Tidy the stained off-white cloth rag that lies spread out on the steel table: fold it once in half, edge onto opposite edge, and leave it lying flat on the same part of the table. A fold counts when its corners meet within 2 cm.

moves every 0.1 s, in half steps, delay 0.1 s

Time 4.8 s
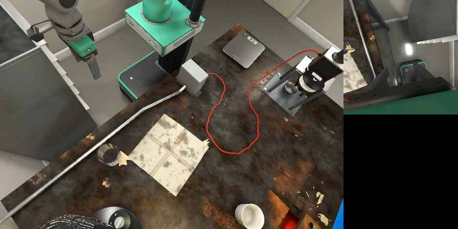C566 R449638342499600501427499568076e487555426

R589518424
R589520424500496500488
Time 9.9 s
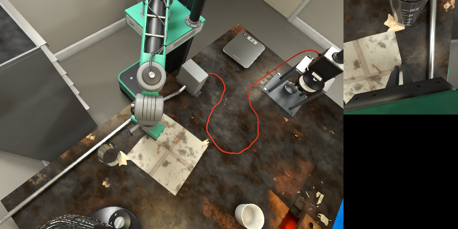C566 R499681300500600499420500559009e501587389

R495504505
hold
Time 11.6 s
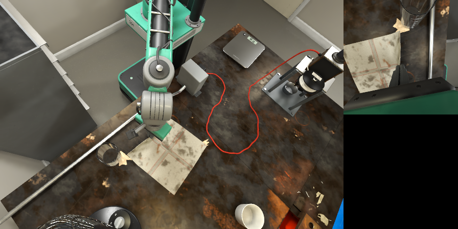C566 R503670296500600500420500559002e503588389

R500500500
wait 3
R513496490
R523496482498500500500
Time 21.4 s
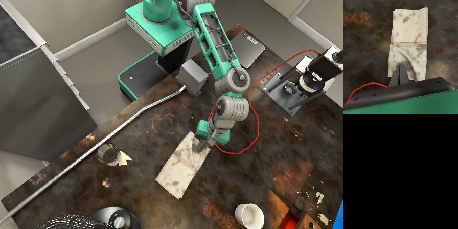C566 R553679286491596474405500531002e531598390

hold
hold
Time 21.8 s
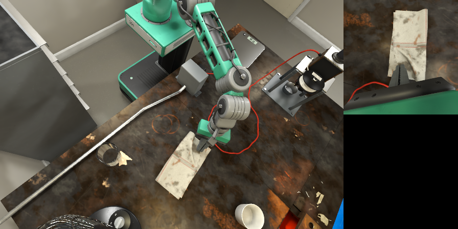C566 R554678286491596474405500531002e531597390

R517496491501522480500
R519498491501522480500
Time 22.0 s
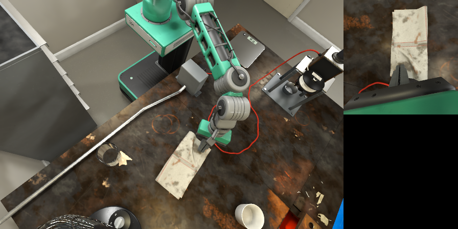C566 R555678285495597474407505537002e530598390

R513498494502516486500
hold
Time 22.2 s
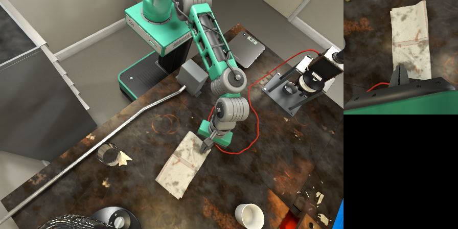C566 R557677284499597475411511544002e529598389

R502500500
hold
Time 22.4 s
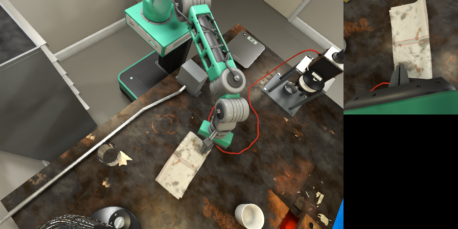C566 R558677284500597475412512546002e528599389

hold
R506502497499508492500
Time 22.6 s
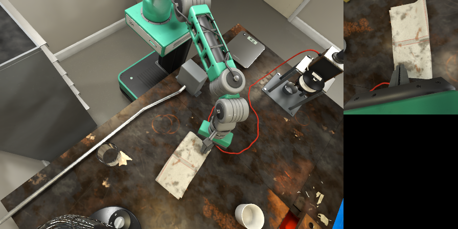C566 R558677284501597475412512546002e528599389

R511502494499516484500
R513504494501520482500
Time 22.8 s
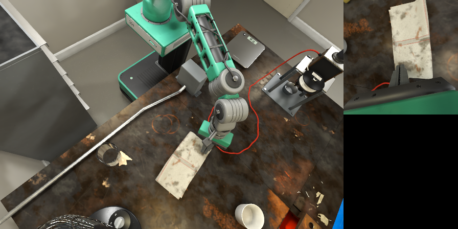C566 R558677284503597475414515548002e528599389

R513502494502516486500
R510502496501510492500
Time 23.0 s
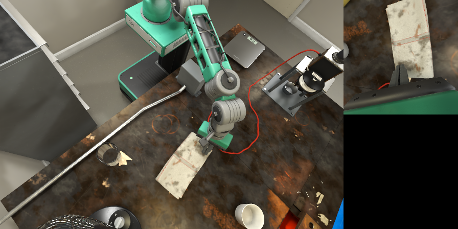C566 R560678283507597475418519554002e526599388

hold
hold
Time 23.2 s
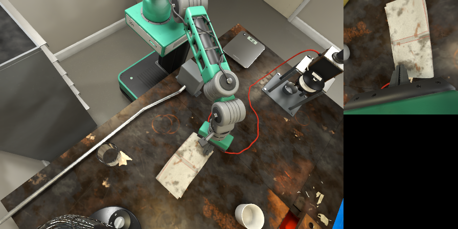C566 R560678283508597475420521557002e526599388

R498500500500500498500
hold
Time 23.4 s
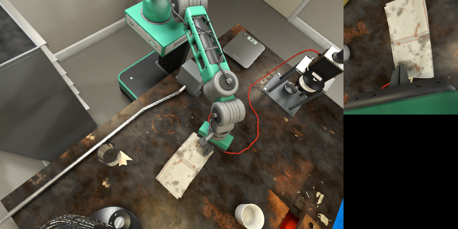C566 R560678283508596475420521557002e526599388

hold
hold
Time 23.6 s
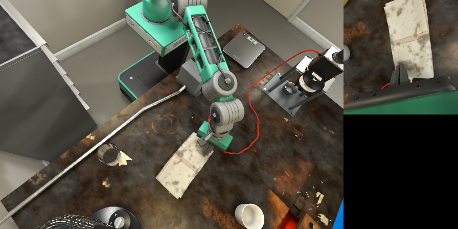C566 R560678283509596475421522557002e525599388

hold
R502500500500500500508
R504500497500500500518
R505498495
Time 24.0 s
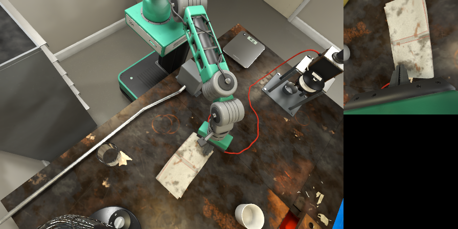C566 R560678283509596475421522557002e525599388

R507496495500500500524
R507494495498500500500
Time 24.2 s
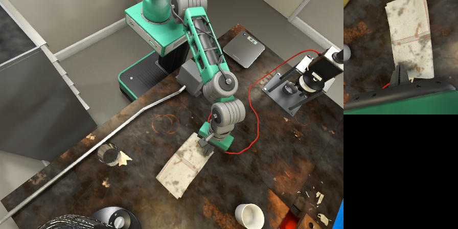C566 R561678282509596475421522557006e526600387

R509494494496500501500
R505492495
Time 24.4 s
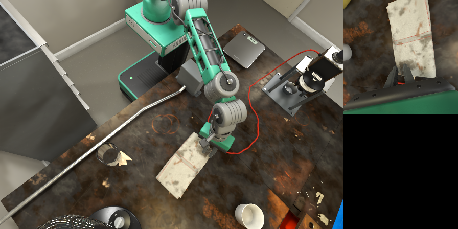C566 R562677282509596474421522556024e526601387

R504486497
R502468498
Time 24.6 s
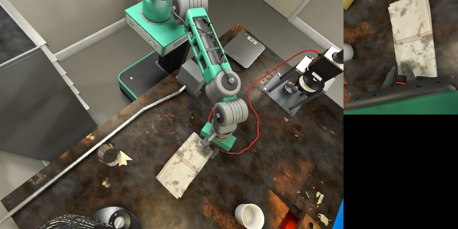C566 R562677281508596473421523556026e527601387

R500452500
R490438502
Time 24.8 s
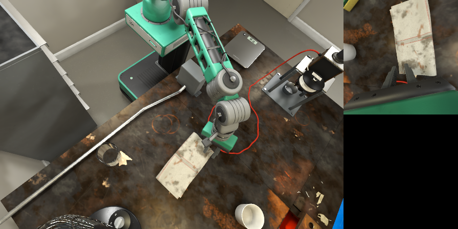C566 R562673281508596473421523556026e527601387

R476432502502500502500
R452432504
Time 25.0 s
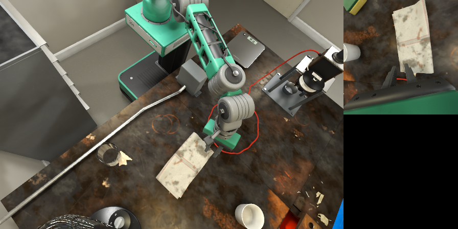C566 R561667281508596473420523556026e526599388

R432438503503500504500
R416450506505500503500
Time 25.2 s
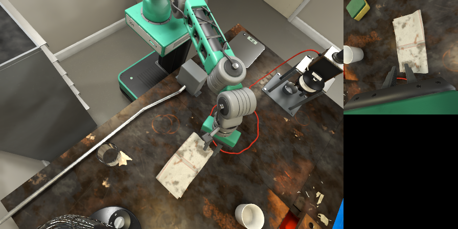C566 R556660282508596474420522556026e525596388

R414460504505500505500
R419472503
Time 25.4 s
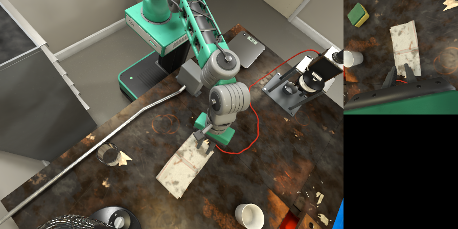C566 R548655282507597475420520557026e521592389

R436480503503502504500
R452488504
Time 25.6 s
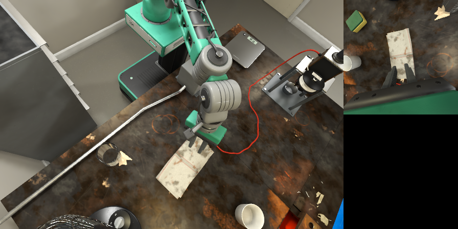C566 R540653282505597476420519557026e518589389

R470492503
R482496501
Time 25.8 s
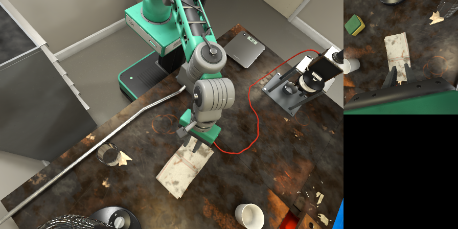C566 R536652282505597477420518557026e516588390

hold
hold
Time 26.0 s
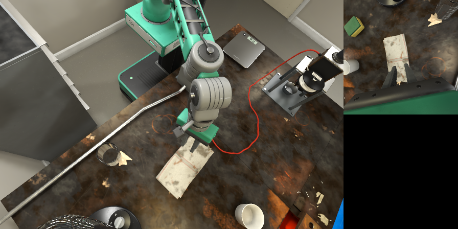C566 R535652282505597477420518558026e515587390

hold
hold
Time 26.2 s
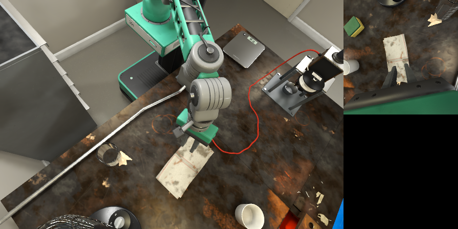C566 R535652282504597477420518558026e515587390

hold
hold
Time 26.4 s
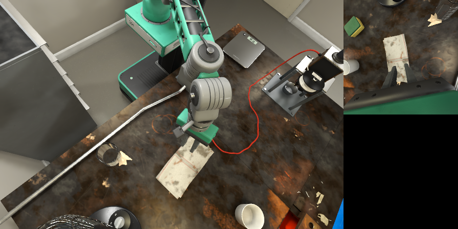C566 R535652282504597477420517558026e515587390

hold
hold
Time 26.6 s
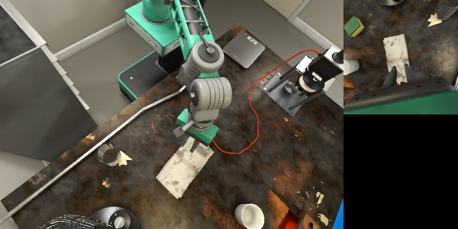C566 R535652282504597477420517558026e515587390

hold
hold
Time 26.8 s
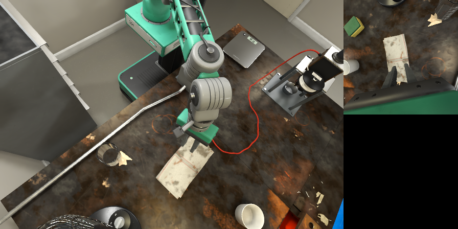C566 R535652282504597477420517558026e515587390

done
